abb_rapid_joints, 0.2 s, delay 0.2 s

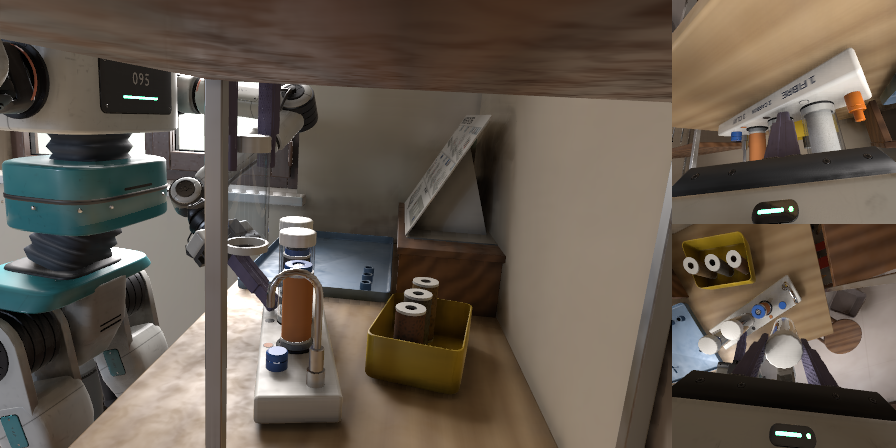R joints 111 44 -87 97 108 -105 -102, 445 -210 318, -1 0 -100, -36 -93 0, 58. L joints 89 1 -132 122 -164 84 -51, 416 -32 57, 76 -24 -61, 30 95 0, 0. Torso joints 382. Base. Camera 707 -806 381, -23 95 -21, 97 24 5
T_ROB_R: MoveAbsJ [110.8,43.6,-86.8,97.5,108.1,-105.2,-102.1], vmax, fine, tool0;
T_ROB_R: g_MoveTo 57.8;
T_ROB_L: MoveAbsJ [89.2,1.0,-131.6,121.6,-163.9,84.2,-50.7], vmax, fine, tool0;
T_ROB_L: g_MoveTo 0.0;
Set_torso [382.2];
Set_base [0.0,0.0,0.0];

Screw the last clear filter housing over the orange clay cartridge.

T_ROB_R: MoveAbsJ [108.2,35.2,-84.7,89.0,105.1,-105.6,-133.6], vmax, fine, tool0;
T_ROB_R: g_MoveTo 48.0;
T_ROB_L: MoveAbsJ [89.2,1.2,-131.6,121.5,-163.4,83.8,-50.8], vmax, fine, tool0;
Set_torso [381.0];
